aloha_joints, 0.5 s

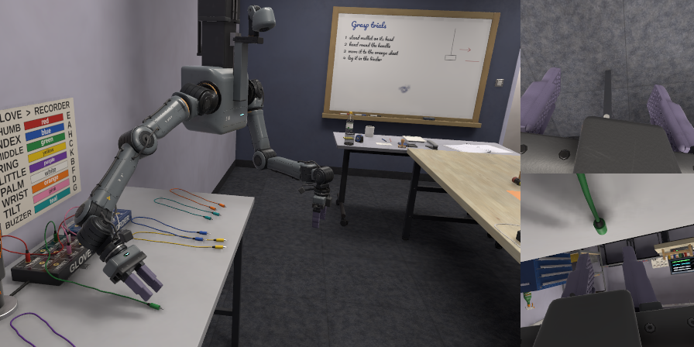R joints 167 105 130 29 44 48 -68, 296 -842 850, 82 3 -58, -4 100 0, 33. L joints 15 -7 -23 80 1 -97 23, 489 50 746, 0 0 -100, 0 -100 0, 94. Torso joints 416. Base. Camera 880 -1548 1436, -38 88 -29, 91 41 5
[0.270, -0.116, -0.401, 1.394, 0.011, -1.687, 0.406, 1.00, 2.912, 1.837, 2.277, 0.503, 0.764, 0.837, -1.189, 0.35, 0.416, 0.000, 0.000, 0.000]

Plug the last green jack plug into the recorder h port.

[0.270, -0.116, -0.401, 1.394, 0.011, -1.687, 0.406, 1.00, 2.927, 1.858, 2.289, 0.477, 0.754, 0.860, -1.204, 0.27, 0.416, 0.000, 0.000, 0.000]
